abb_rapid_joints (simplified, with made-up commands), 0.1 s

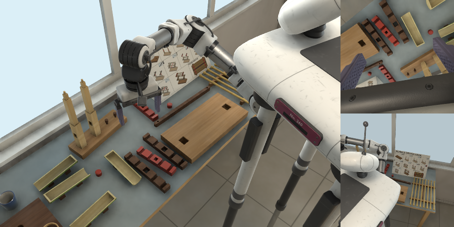R joints -21 113 -68 99 -63 106 -52, 345 436 406, 0 0 -100, 0 100 0, 110. Torso joints 680. Base. Camera -287 663 1100, 61 -32 -72, -47 -88 0
MoveAbsJ [-21.2,113.2,-68.3,98.7,-62.7,106.0,-51.7], v10, fine, tool0;
g_MoveTo 110.0;
Set_torso [680.2];
Set_base [0.0,0.0,0.0];

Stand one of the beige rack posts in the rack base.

MoveAbsJ [-20.7,112.5,-69.5,95.8,-63.5,105.7,-51.4], v150, fine, tool0;
g_MoveTo 101.0;
Set_base [0.1,0.2,0.0];
